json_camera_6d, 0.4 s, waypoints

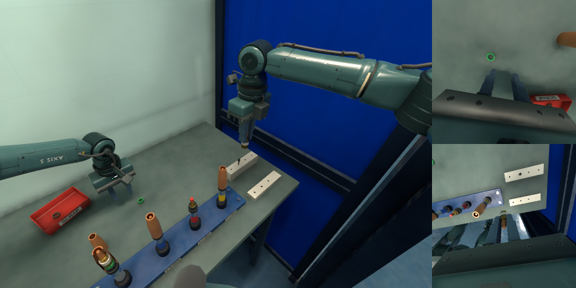R 83 -21 543, -1 77 64, 73 -43 53, 13. L -306 163 641, -1 76 65, -75 43 -51, 34. Base. Camera 597, 0 -77 -64
{"right": {"position": [0.083, -0.021, 0.543], "rotation": [-0.678, -0.473, 0.562, 0.735, -0.429, 0.526], "gripper": 0.013}, "left": {"position": [-0.306, 0.163, 0.641], "rotation": [0.666, 0.491, -0.561, -0.746, 0.430, -0.509], "gripper": 0.034}, "base": [0.000, 0.000, 0.000]}

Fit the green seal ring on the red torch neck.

{"right": {"position": [0.083, -0.021, 0.543], "rotation": [-0.678, -0.473, 0.562, 0.735, -0.428, 0.526], "gripper": 0.006}, "left": {"position": [-0.264, 0.170, 0.659], "rotation": [0.667, 0.474, -0.575, -0.745, 0.431, -0.509], "gripper": 0.034}, "base": [0.000, 0.000, 0.000]}
